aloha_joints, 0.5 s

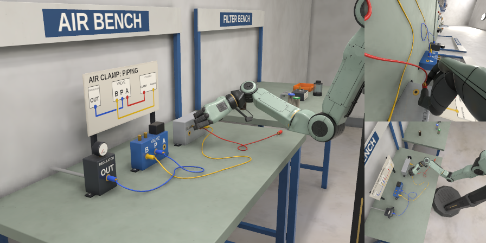R joints -35 14 96 55 -74 -123, 467 491 76, 48 67 -56, -79 61 5, 3, tips 22 39 128, 25 67 131, 8 54 76, -13 52 67. Torso joints 625. Base. Camera -975 743 500, 96 -13 -26, -14 -99 -2
[-0.616, 0.238, 1.682, 0.966, -1.284, -2.154, 0.02, 0.022, 0.039, 0.128, 0.025, 0.067, 0.131, 0.008, 0.054, 0.076, -0.013, 0.052, 0.067, 0.625, 0.000, 0.000, 0.000]

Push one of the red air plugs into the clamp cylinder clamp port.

[-0.617, 0.238, 1.626, 0.983, -1.258, -2.205, 0.00, 0.021, 0.042, 0.127, 0.025, 0.061, 0.127, 0.008, 0.053, 0.076, -0.013, 0.051, 0.067, 0.625, 0.000, 0.000, 0.000]
